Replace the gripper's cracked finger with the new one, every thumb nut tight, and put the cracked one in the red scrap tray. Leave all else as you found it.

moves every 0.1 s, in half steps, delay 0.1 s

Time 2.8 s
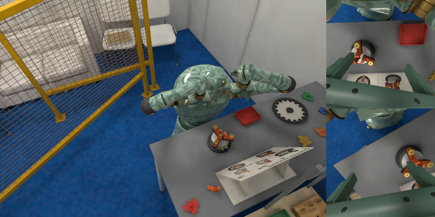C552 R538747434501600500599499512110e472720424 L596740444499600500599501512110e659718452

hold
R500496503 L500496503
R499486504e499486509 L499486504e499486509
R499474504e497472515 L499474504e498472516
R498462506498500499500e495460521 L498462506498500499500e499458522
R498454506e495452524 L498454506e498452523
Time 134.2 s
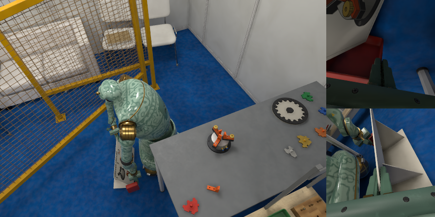C552 R371958507530550419410543493003e365861569 L416999415512593465595500532003e413878422

R504506495
R502506497
R501504498
hold
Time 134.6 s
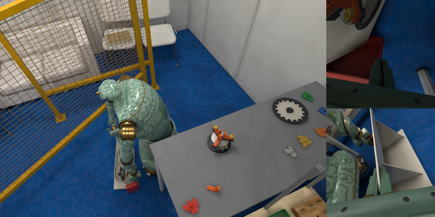C552 R371960506530548418410543492003e367863567 L416999415512593465595500532003e413878422

hold
R501504498499502502500
hold
R502498497
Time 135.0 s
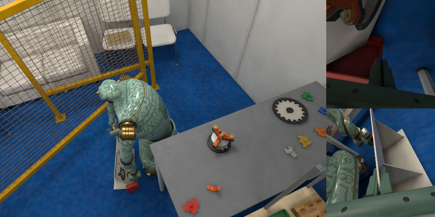C552 R371960506530548417410542492003e368864566 L416999415512593465595500532003e413878422

R500490497500500500500
R500486500
R500482503
R500482507
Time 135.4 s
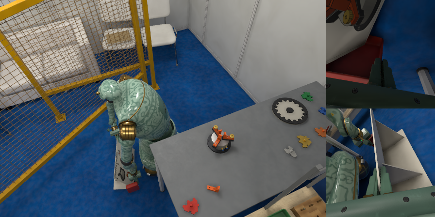C552 R371959506530549418410542492003e366863567 L416999415512593465595500532003e413878422

R497484510
R493486520
R490486530500500500500
R487484535
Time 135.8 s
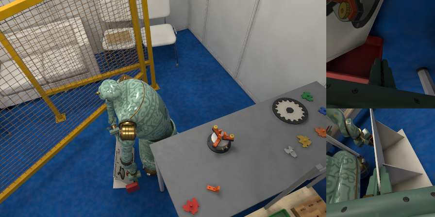C552 R371957508530549418410542493003e364860571 L416999415512593465595500532003e413878422

R486482537500500500500
R489484532500500500500
R491490526
R496492512
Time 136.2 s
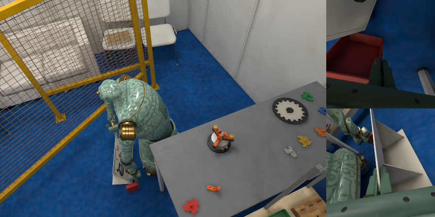C552 R368954516529552420409542494003e361856576 L416999415512593465595500532003e413878422

hold
hold
hold
R501504498 L499500504497500498500
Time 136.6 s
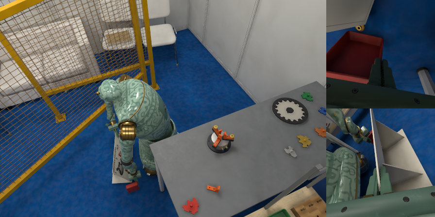C552 R367954517529552420409542494003e361855577 L416999415512593465595500532003e413878422

R502512497498500499500 L498502506492500497500
R502518494
R502518494
R503516492498500499500
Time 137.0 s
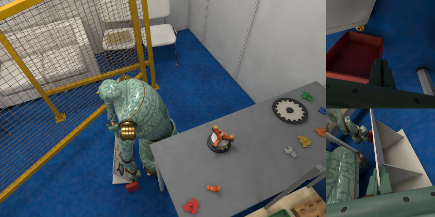C552 R367957517529553420409542494003e363857575 L415999416513591461595500532003e414878427

R502514494
R503508490
R505500486
R505498484
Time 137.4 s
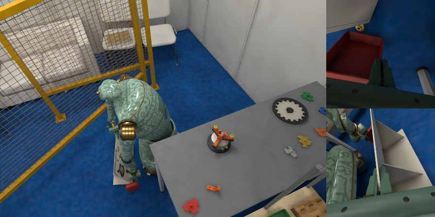C552 R368960515530553421409542494003e365861571 L415999416513591461595500532003e414878426

R506496485
R505496486
R505494489
R504494491
